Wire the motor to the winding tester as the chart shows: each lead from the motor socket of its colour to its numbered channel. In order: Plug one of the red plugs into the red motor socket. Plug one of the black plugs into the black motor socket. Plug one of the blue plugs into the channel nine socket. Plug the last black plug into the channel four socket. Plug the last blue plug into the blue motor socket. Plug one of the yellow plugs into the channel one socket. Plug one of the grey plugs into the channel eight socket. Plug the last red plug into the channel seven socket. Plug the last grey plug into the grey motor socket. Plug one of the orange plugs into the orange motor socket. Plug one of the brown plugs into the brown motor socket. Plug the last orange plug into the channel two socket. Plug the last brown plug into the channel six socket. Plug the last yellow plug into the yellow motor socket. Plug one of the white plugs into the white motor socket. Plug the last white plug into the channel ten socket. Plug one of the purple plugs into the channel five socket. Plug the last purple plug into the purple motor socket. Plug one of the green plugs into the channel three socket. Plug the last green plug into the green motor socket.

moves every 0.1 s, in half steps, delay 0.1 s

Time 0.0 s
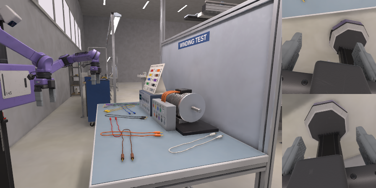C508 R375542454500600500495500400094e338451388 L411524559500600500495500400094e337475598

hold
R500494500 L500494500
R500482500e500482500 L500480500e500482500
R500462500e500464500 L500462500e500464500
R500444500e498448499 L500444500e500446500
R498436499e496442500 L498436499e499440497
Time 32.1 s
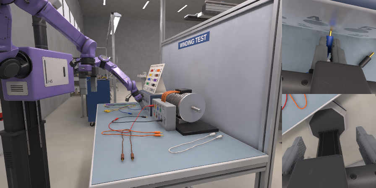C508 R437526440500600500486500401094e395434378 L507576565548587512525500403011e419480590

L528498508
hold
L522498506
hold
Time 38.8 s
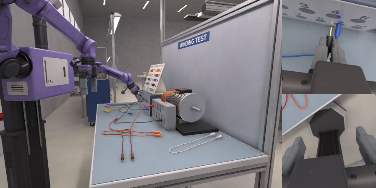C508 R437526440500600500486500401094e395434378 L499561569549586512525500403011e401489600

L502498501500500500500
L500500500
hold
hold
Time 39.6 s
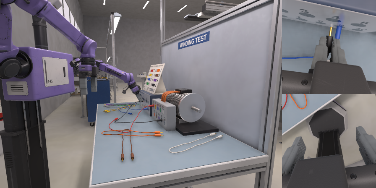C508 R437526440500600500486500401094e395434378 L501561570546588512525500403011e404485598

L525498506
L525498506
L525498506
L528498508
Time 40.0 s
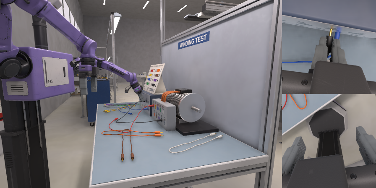C508 R437526440500600500486500401094e395434378 L505561571544589511525500403011e409480596

L530498509499500497500
L528498508
hold
hold
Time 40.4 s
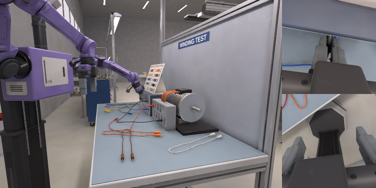C508 R437526440500600500486500401094e395434378 L507561571543590510525500403011e412478594

hold
L505500503
L495500501502500497500
L493500500
hold
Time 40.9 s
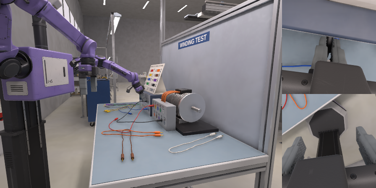C508 R437526440500600500486500401094e395434378 L507561571544589511525500403011e412478594

hold
hold
hold
hold
L494500499500500500511
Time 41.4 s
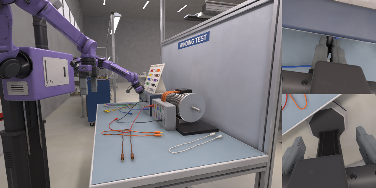C508 R437526440500600500486500401094e395434378 L507561571544589511525500403011e411479594

hold
hold
hold
L492486498
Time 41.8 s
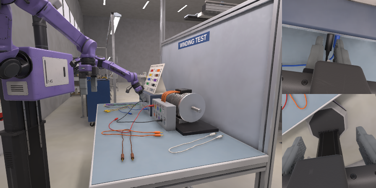C508 R437526440500600500486500401094e395434378 L506561571544589511525500403022e411479595

L480458495e465520519
L461450495500508500500
L444464497501522498500
L434490500501536498500
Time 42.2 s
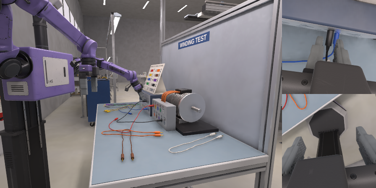C508 R437526440500600500486500401094e395435378 L504556571544589511524500403022e406482597

L432510501499544497500
L432520501499548497500
L429524502500548500500
L428524503502548501500
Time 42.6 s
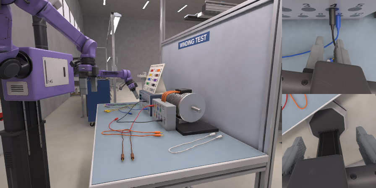C508 R437526440500600500486500401094e395435377 L493556571547588500502499400022e388506601

L427522505502548501500
L427524505500548500500
L427526505500548500500
L433530502500548500500e435540473
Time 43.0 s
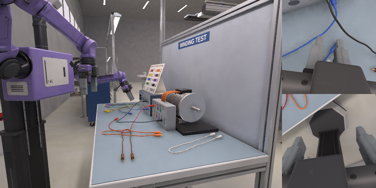C508 R437526440500600500486500401094e395435377 L481559571545588488474500403022e375520597

L440536499502546501500e448534474
L456542495500536500500
L477546491500524500500
L493538491500514500500
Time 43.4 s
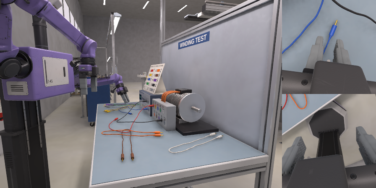C508 R437526440500600500486500401094e395434378 L471565571541588477450500413022e365526593

L501524494
hold
hold
hold
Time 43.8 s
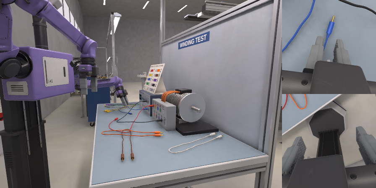C508 R437526440500600500486500401094e395434378 L470570570539588474445500416022e365527592

L511524493498508499500
L521546485497516498500e523514497
L531568479498520496500e534520495
L533572476498520496500e537524492
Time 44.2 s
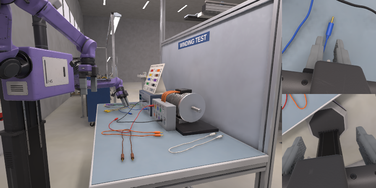C508 R437526440500600500486500401094e395434378 L471573569539588472442500418022e367528592

L528564477498514496500
L520548482499508497500
L512528488
hold
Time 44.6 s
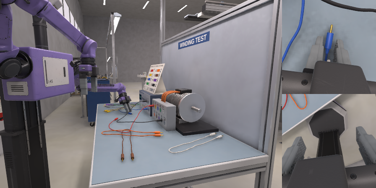C508 R437526440500600500486500401094e395434378 L476584565537587467435500424022e372531591

hold
hold
L500500500500500500478
hold
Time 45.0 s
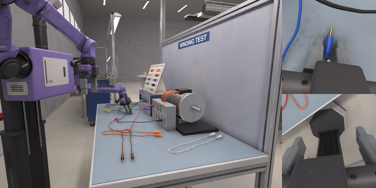C508 R437526440500600500486500401094e395434378 L477585565538587468435500424022e373532591

hold
hold
L499494502
L494470506500498500500e491492504
L487436511500496500500e483482509
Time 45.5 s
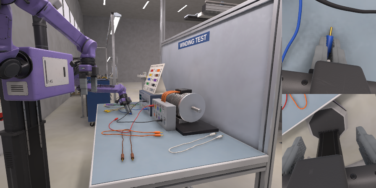C508 R437526440500600500486500401094e395434378 L477585565538587468435500424011e373531591

L488402509500486500500e480472514
L493382503500476500500e487466518
L507378481500466500500e505462522
L517386456499460502500e526456527
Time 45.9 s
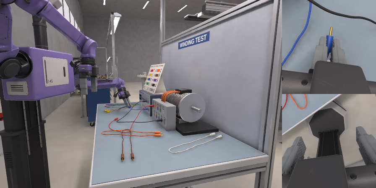C508 R437526440500600500486500401094e395434378 L475569566541587471442500419011e370528593

L530414423500458500500e553446532
L539446400500458500500e580430534
L540474395498464499500
L534488404498470499500
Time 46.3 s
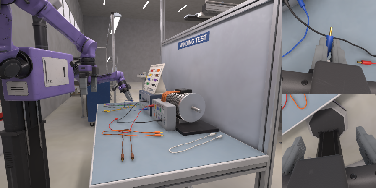C508 R437526440500600500486500401094e395435378 L480556554546587482463501407011e377519598

L528496414498474499500
L526498425498476499500e616310497
L527500428498476499500e625298467
L527500423500476500500e629326437
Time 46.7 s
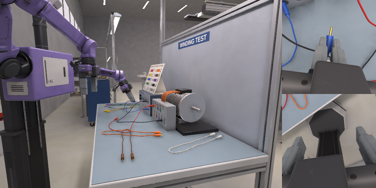C508 R437526440500600500486500401094e395434378 L486555540549587490478501402011e395497601

L531502406499474502500
L536500389497472501500
L542500376498468499500
L548498370498464499500
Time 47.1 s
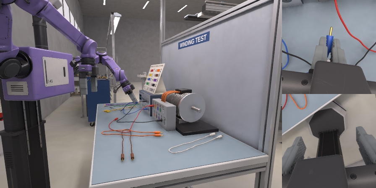C508 R437526440500600500486500401094e395434378 L491555525550587498494501400011e417470589

L558494376498462499500
L577486392498460499500e585480358
L590492421498466499500e566504383
L592512455498474499500e551526414
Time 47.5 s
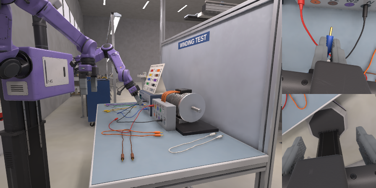C508 R437526440500600500486500401094e395434378 L502554506549587509516501401011e436461564

L582534484498484499500
L562542502
L541536506
L520520505
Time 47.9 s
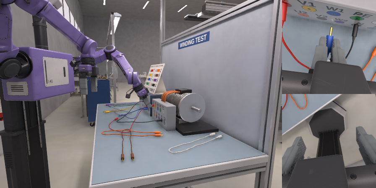C508 R437526440500600500486500401094e395434378 L514559502548587513525501403011e444465551

hold
hold
hold
hold
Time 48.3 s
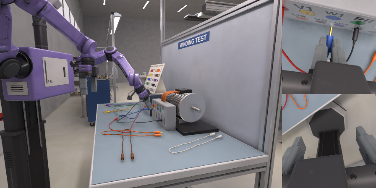C508 R437526440500600500486500401094e395434378 L516561503548587513525500403011e445467550

L510500503
L517500506
L523500504
L525500506
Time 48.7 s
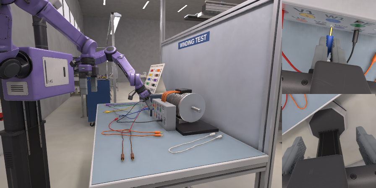C508 R437526440500600500486500401094e395434378 L518561503548587513525500403011e445468550

L525500506
L525500506498502499500
L525500506
L528500508
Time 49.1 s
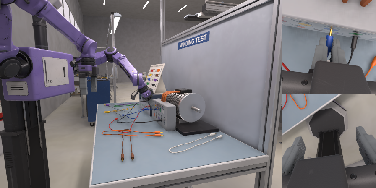C508 R437526440500600500486500401094e395434378 L521561504548587512525500403011e446469550

L530500509
L528500508
L528500508
L522500506
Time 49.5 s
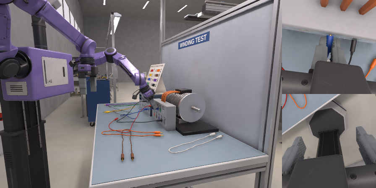C508 R437526440500600500486500401094e395434378 L524561505547587511524499403011e446471549

hold
hold
L508500502e501502503
L496500500e498498508
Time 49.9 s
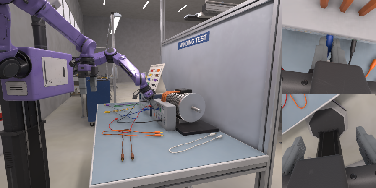C508 R436526440500600500486500401094e395434378 L524561505547588511524500403011e447471549

L494500499
hold
L494500499500500500500
hold
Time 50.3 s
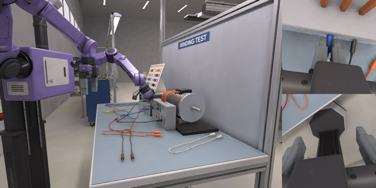C508 R438526440500600500486500401094e395434378 L524561505549586512524499403011e446471550

hold
hold
L496498500499500502511
hold
hold
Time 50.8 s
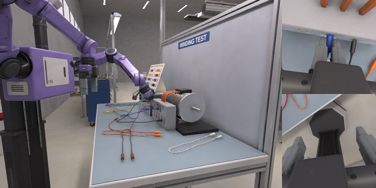C508 R437526440500600500486500401094e395434378 L524561505549586512525499403014e446471550

hold
L489486498
L475460494502498501500
L461448502500490500500
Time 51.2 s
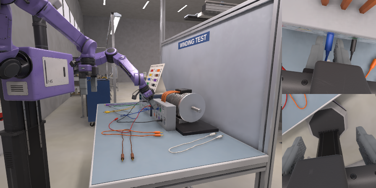C508 R437526440500600500486500401094e395434378 L523560505548587512525499403022e446470550

L454460519500474500500
L451482538500460500500e484468507
L455500548502452501500e490478501
L457506551502450501500
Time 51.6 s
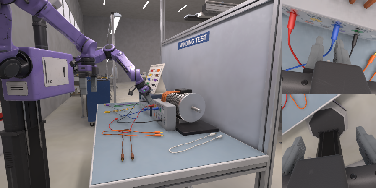C508 R437526440500600500486500401094e395434378 L516554507547587517535499406022e443463552

L457510551502450501500
L456508550500450500500
L453508551502450501500
L453506551502450501500e494486499
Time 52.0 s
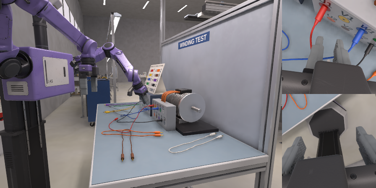C508 R437526440500600500486500401094e395434378 L509555515540587529560499420022e441460552

L454508549502450501500e494488499
L454508549500450500500e495490501
L454508549500450500500e493488500
L452506548500450500500e493488500
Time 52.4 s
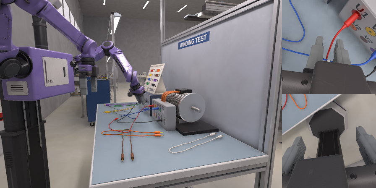C508 R437526440500600500486500401094e395434378 L501556524530587540580499440022e440458552

L452506548502448501500e493490500
L453506547502450501500
L453508547502450501500
L453508547500450500500e492478486
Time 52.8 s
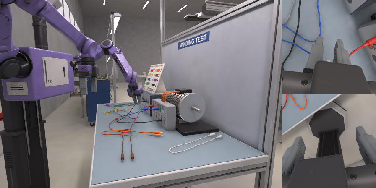C508 R437526440500600500486500401094e395434378 L493557532517587547594499466022e439456552

L452508546500450500500e490468470
L452506546500450500500e490464459
L453506544499450502500e488466453
L453506544499450502500e490470454
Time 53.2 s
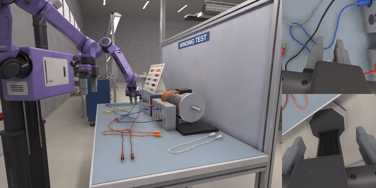C508 R437526440500600500486500401094e395434378 L485559539503587550600499494022e437451549

L454506545500450500500e490474454
L453506544502450501500e494478456
L453506544502450501500e495484457
L454506542500450500500e496488460
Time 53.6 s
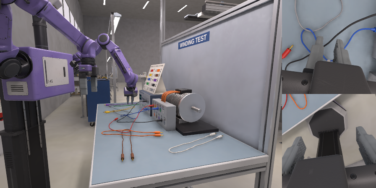C508 R437526440500600500486500401094e395434378 L477560547489587548597500523022e436447541

L454506542500450500500e497492463
L455506540500450500500e497496466
L454506542500450500500e500498469
L455506540500450500500e502502473
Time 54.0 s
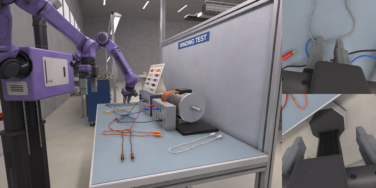C508 R437526440500600500486500401094e395434378 L469561554475587543586500550022e435445535

L455506540500452500500e506504475
L455506540500452500500e508508479
L455508540500450500500e509510482
L455508540500450500500e511514486
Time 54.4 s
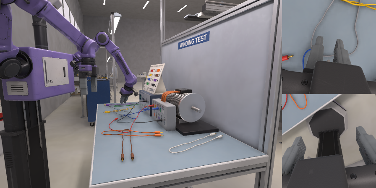C508 R437526440500600500486500401094e395434378 L462562560464587534569500573022e435445531

L455508540500450500500e513518489
L457506540502450501500e514518492
L457506540502450501500e515522495
L458506538500450500500e517524499
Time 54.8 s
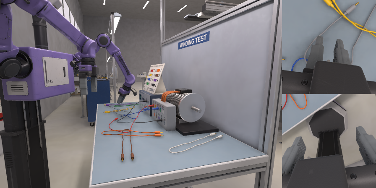C508 R437526440500600500486500401094e395434378 L454564567456587523545500589022e437448529

L457508540500452500500e513520513
L456510539500452500500e513518524
L454514538500452500500e515522530
L452518537500452500500e513522536
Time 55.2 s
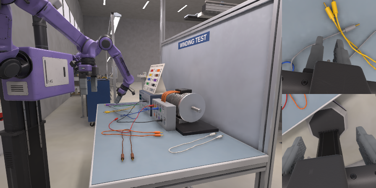C508 R437526440500600500486500401094e395434378 L447565574451587509518500598022e440451530

L452526534500454500500
L456534527500462500500
L462540517500474500500
L472536509
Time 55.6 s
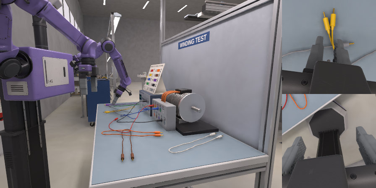C508 R437526440500600500486500401094e395434378 L439569579450587496491500600022e442455537

hold
L493510500
hold
hold
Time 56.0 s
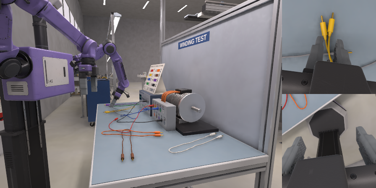C508 R437526440500600500486500401094e395434378 L436574580451587493485500599022e443457540

hold
L476512497500500496500
L451524496501500494500
L426534495502498489500
L419540495503498488500
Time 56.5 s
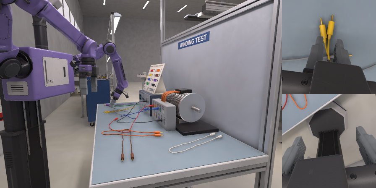C508 R437526440500600500486500401094e395434378 L433575580452588493486500599022e443457541

L430546496502498489500
L451548496
L485536498
L513520501
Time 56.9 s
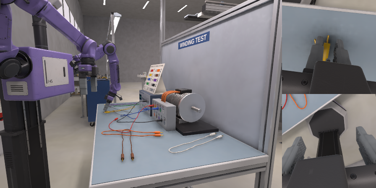C508 R437526440500600500486500401094e395434378 L421583579457590493485500599022e442458546

L532506505
L536502506
L528502503
L517502499
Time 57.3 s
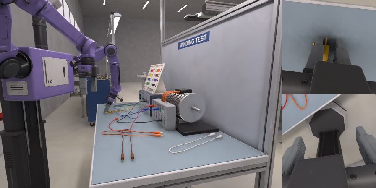C508 R437526440500600500486500401094e395434378 L424585580457590494485500599022e443460546

hold
hold
hold
L500500500500500500528
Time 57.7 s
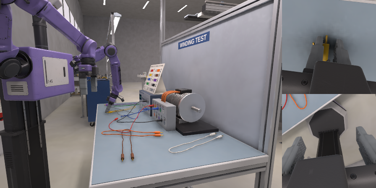C508 R437526440500600500486500401094e395434378 L426585580457590494485500599022e444461545

hold
L500500500
hold
hold
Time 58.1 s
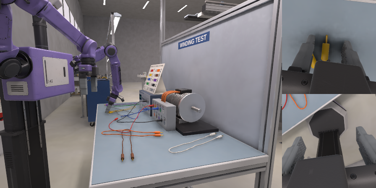C508 R437526440500600500486500401094e395434378 L426585580457590494485500599050e444461545

L507500500500496500500
L515500498500492500500
L522502499499490502500
L520502498499492502500
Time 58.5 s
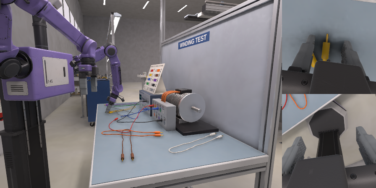C508 R437526440500600500486500401094e395434378 L427585579457590493483500599050e444461545

L514502499499494502500
hold
hold
hold
